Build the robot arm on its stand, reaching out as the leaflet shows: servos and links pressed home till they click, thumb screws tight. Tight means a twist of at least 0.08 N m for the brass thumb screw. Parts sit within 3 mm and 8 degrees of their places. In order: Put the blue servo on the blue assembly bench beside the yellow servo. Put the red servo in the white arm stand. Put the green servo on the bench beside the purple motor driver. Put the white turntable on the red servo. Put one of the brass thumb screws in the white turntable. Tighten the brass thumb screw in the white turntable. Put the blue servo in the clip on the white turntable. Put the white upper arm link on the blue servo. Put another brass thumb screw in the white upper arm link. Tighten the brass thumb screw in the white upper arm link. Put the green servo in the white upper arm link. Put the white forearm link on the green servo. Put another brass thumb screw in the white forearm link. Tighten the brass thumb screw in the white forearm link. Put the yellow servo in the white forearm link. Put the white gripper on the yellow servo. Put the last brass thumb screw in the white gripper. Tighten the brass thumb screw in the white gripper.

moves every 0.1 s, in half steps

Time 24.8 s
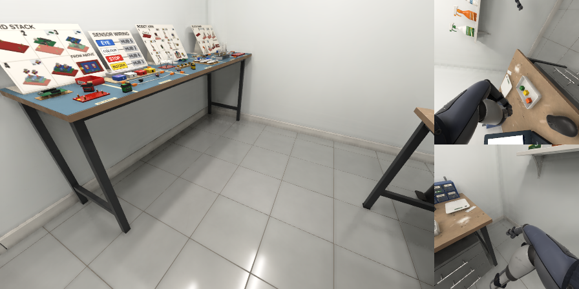C534 R493562097562578506510500401096t515488623i524605624m506606625r490540566l478539560e377532119 L599530156553582477539500592000t514458624i517449625m507455563r490457556l478459551e594498262

B500500579
B500500576
B500500572
B500500568
B500500564
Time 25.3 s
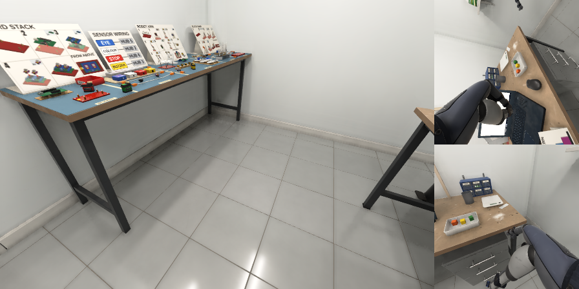C534 R525562111558578523538500407096t515488623i524605624m506606625r490540566l478539560e408532099 L611530197557582493512500599000t514458624i517449625m507455563r490457556l478459551e576498298

B500500559
B500500553
B500500547
B500500541
B501500535
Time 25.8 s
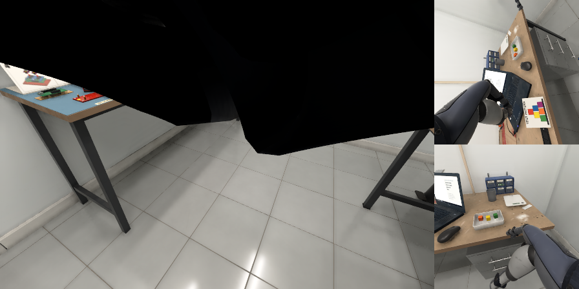C534 R543562123553578533553500415096t515488623i524605624m506606625r490540566l478539560e432532091 L612530223557582503495500600000t514458624i517449625m507455563r490457556l478459551e557498319

R499500499 L500500497 B501500528
B500500520
B500500512
R497498497 L499498499 B500500505
hold
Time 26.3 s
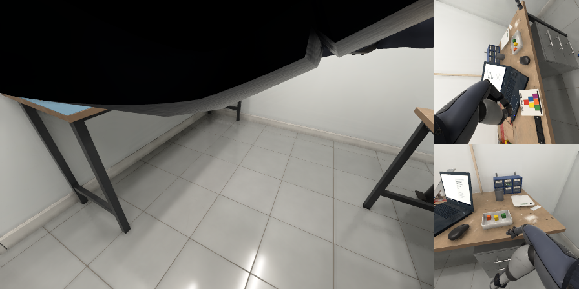C534 R549562129550578537559500419096t515488623i524605624m506606625r490540566l478539560e441532089 L611530233557582507488500599000t514458624i517449625m507455563r490457556l478459551e550499325

R500500500
hold
hold
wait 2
R500506500 L500506500
R500512500e500512500 L500512500e500512500
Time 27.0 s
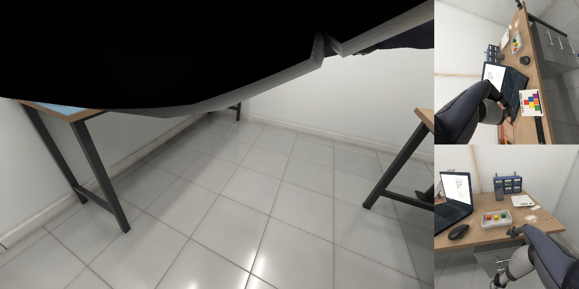C534 R549563129550578537559500419096t515488623i524605624m506606625r490540566l478539560e441532089 L611530233557582507488500599000t514458624i517449625m507455563r490457556l478459551e551499325

R500518500e501520499 L500518500e500522500
R500524500e501526499 L500524500e500528500
R500530500e500532500 L500530500e500532500
R500536500e500538500 L500536500e500536500
R500540500e500540500 L500540500e500540500
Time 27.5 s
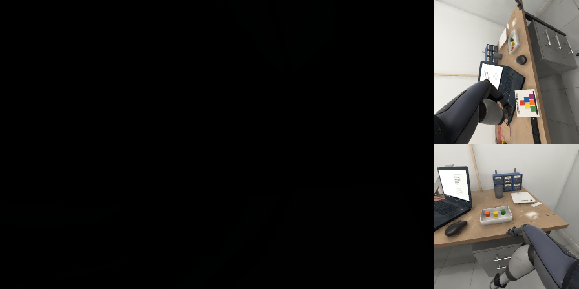C534 R549571129550578537559500419096t515488623i524605624m506606625r490540566l478539560e441540089 L611538233557582507488500599000t514458624i517449625m507455563r490457556l478459551e551507325

R500546500e499542501 L500546500e499542501
R500550500e497544503 L500550500e499540501
R500546500e499542501 L500546500e500540500
R500542500e499540501 L500542500e500540500
R500538500e500538500 L499536499e500538500
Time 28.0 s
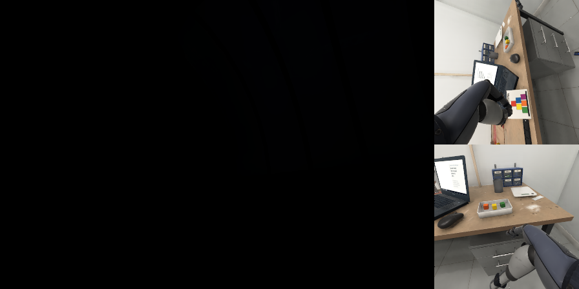C534 R549583129550578537559500419096t515488623i524605624m506606625r490540566l478539560e440552089 L611551233557582507488500599000t514458624i517449625m507455563r490457556l478459551e550518325

R500536500e500538500 L500536500e500538500
R499536499e500538500 L500536500e500538500
R500538500e500538500 L500538500e500538500
R500538500e500538500 L500536500e500538500
R500538500e500538500 L500540500e500538500
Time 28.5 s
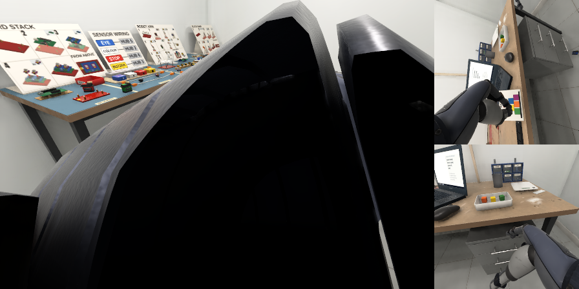C534 R549594129551578537559500419096t515488623i524605624m506606625r490540566l478539560e440562089 L611561233557582507488500599000t514458624i517449625m507455563r490457556l478459551e550529325

R500538500e500538500 L500540500e500538500
R500538500e500538500 L500538500e500538500
R500538500e500538500 L500536500e500538500
R500538500e500538500 L499536501e500538500
R500538500e500538500 L499538501e500538500
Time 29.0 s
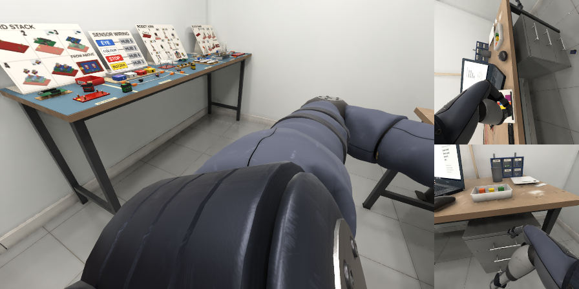C534 R549605129551578537559500419096t515488623i524605624m506606625r490540566l478539560e440573089 L611572233557582507488500599000t514458624i517449625m507455563r490457556l478459551e550539325

R500538500e500538500 L500538500e500538500
R500534500e501536499 L500534500e501538499
R500538500e500538500 L500538500e500538500
R499536501e500538500 L499538499e500538500
R499536501e500538500 L500536500e500538500
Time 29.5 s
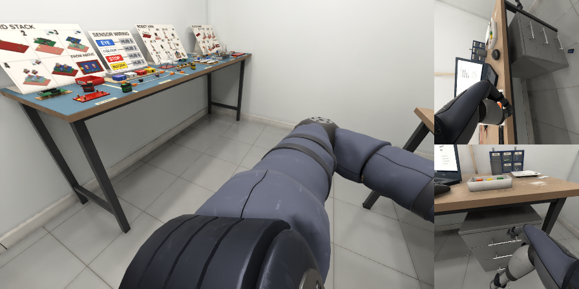C534 R549615129550578537559500419096t515488623i524605624m506606625r490540566l478539560e440583089 L611583233557582507488500599000t514458624i517449625m507455563r490457556l478459551e550550325

R500536500e500538500 L500536500e500538500
R500538500e500538500 L500538500e500538500
R500538500e500538500 L500538500e500538500
R499538499e500538500 L500536500e500538500
R499540499e500540500 L500540500e500540500
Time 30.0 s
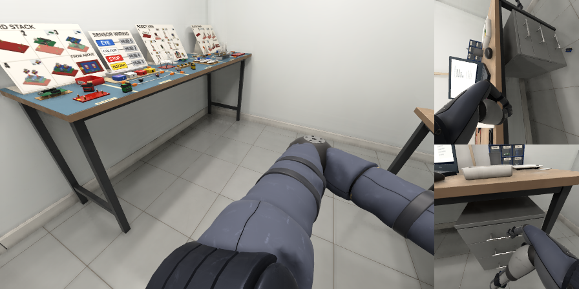C534 R549626129550578537559500419096t515488623i524605624m506606625r490540566l478539560e440594089 L611593233557582507488500599000t514458624i517449625m507455563r490457556l478459551e550561325

R500542500e500542500 L500542500e500542500
R500542500e500542500 L500542500e500542500
R500542500e500542500 L500542500e500542500
R500540500e500540500 L500540500e500542500
R500540500e500538500 L500540500e500538500
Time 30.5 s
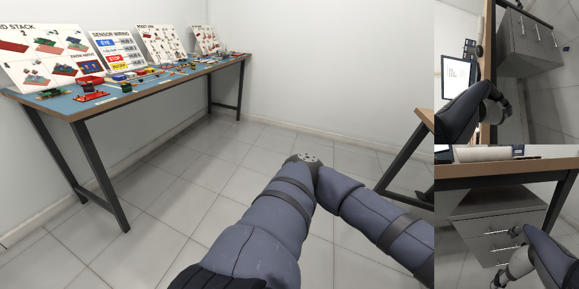C534 R549636129551578537559500419096t515488623i524605624m506606625r490540566l478539560e440606089 L611604233557582507488500599000t514458624i517449625m507455563r490457556l478459551e550572325

R500538500e500538500 L500540500e500538500
R500536500e501538499 L500536500e500538500
R500538500e501540499 L499538499e500540500
R500542500e500542500 L500540500e500542500
R500542500e500542500 L500540500e500542500
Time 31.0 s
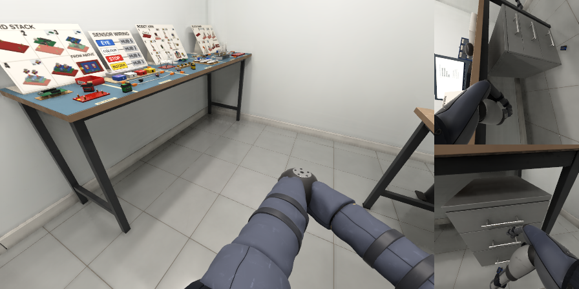C534 R549649129550578537559500419096t515488623i524605624m506606625r490540566l478539560e440617089 L611616233557582507488500599000t514458624i517449625m507455563r490457556l478459551e550583325

R500540500e500542500 L500542500e500542500
R500540500e500542500 L500540500e500542500
R500538500e501540499 L500538500e500540500
R500532500e503538497 L500532500e500540500
R500526500e501532499 L500526500e500536500
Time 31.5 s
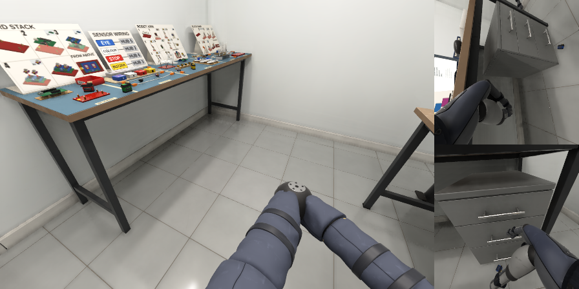C534 R549658129550578537559500419096t515488623i524605624m506606625r490540566l478539560e441628089 L611626233557582507488500599000t514458624i517449625m507455563r490457556l478459551e551595325

R500518500e501522499 L499520499e500526500
R500512500e500514500 L499514501e500514500
R500508500
L500502500
hold
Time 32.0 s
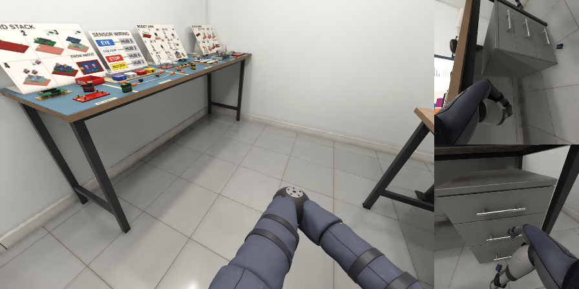C534 R549662129551578537559500419096t515488623i524605624m506606625r490540566l478539560e441632089 L611629233557582507488500599000t514458624i517449625m507455563r490457556l478459551e551599325

hold
hold
L500502500
R500506500e500506500 L500506500e500504500
R500514500e500514500 L500514500e500514500
R500522500e500522500 L500522500e500524500
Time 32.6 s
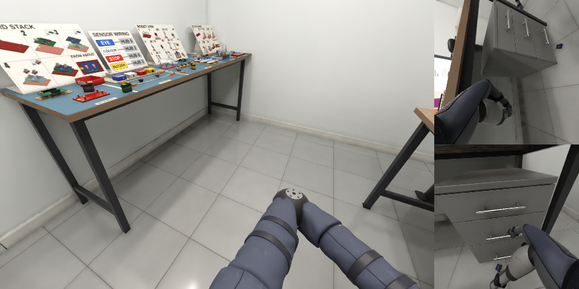C534 R549664129550578537559500419096t515488623i524605624m506606625r490540566l478539560e441633089 L611632233557582507488500599000t514458624i517449625m507455563r490457556l478459551e551600325

R500530500e500530500 L500530500e500532500
R500538500e500536500 L500538500e500536500
R500546500e499540501 L500546500e499536501
R500548500e497542503 L500548500e499536501
R500542500e499540501 L500542500e500538500
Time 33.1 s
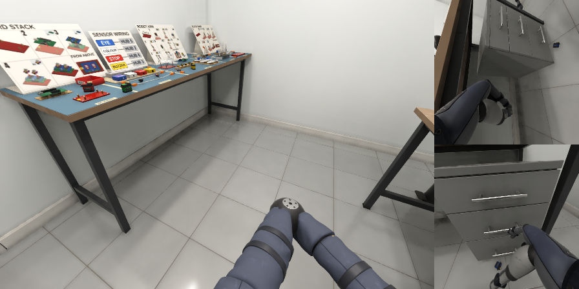C534 R549676129550578537559500419096t515488623i524605624m506606625r490540566l478539560e440643089 L611643233557582507488500599000t514458624i517449625m507455563r490457556l478459551e550610325

R500538500e500538500 L500538500e500538500
R500538500e500538500 L500538500e500538500
R500536500e500538500 L500536500e500538500
R500538500e500538500 L500536500e500538500
R500538500e500538500 L499538499e500538500
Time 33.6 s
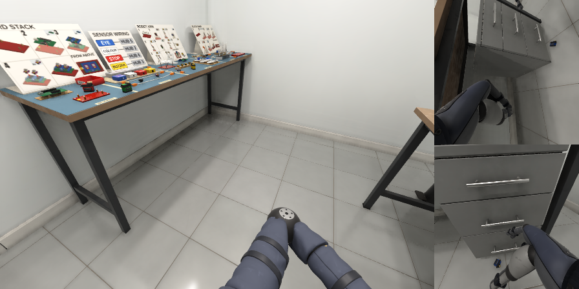C534 R549686129551578537559500419096t515488623i524605624m506606625r490540566l478539560e440654089 L611653233557582507488500599000t514458624i517449625m507455563r490457556l478459551e550620325

R500536500e500538500 L500536500e500538500
R500536500e500536500 L500536500e500538500
R500536500e500536500 L500536500e500536500
R500536500e500536500 L500536500e500536500
R497536500e499536499 L500536500e500536500
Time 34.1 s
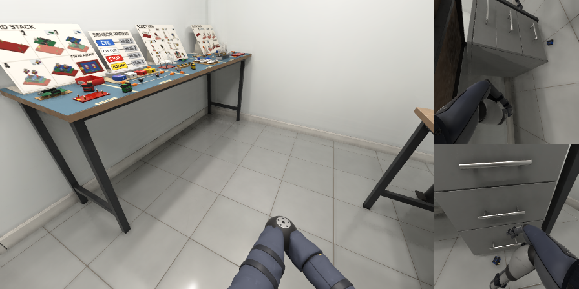C534 R549696129551578537559500419096t515488623i524605624m506606625r490540566l478539560e440664089 L611663233557582507488500599000t514458624i517449625m507455563r490457556l478459551e550631325

R500536500e499538499 L500538500e500538500
R500538500e501538499 L500536500e500538500
R500540500e500540500 L500538500e500540500
R500542500e500540500 L500542500e500540500
R500542500e500540500 L500542500e500540500
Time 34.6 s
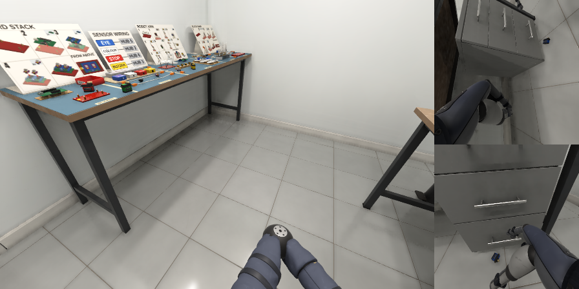C534 R549708129550578537559500419096t515488623i524605624m506606625r490540566l478539560e440675089 L611675233557582507488500599000t514458624i517449625m507455563r490457556l478459551e550642325

R500540500e500540500 L500540500e500540500
R500538500e500540500 L500538500e500540500
R500536500e500540500 L500538500e500540500
R500538500e500540500 L500538500e500540500
R500540500e500540500 L500540500e500540500
